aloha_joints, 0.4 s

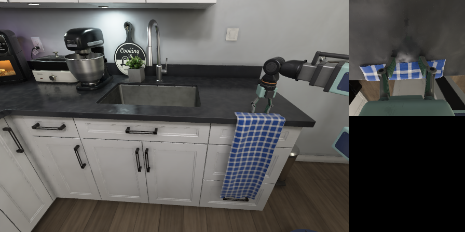R joints -46 91 28 28 -2 -90 47, 419 367 928, 4 0 -100, -3 -100 0, 59. Torso joints 657. Base. Camera -342 764 1314, 87 5 -50, 6 -100 1
[-0.795, 1.586, 0.028, 0.028, -0.028, -1.563, 0.820, 0.61, 0.657, 0.000, 0.000, 0.000]

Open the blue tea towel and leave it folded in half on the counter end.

[-0.795, 1.578, 0.027, 0.027, -0.027, -1.554, 0.821, 0.60, 0.657, 0.000, 0.000, 0.000]
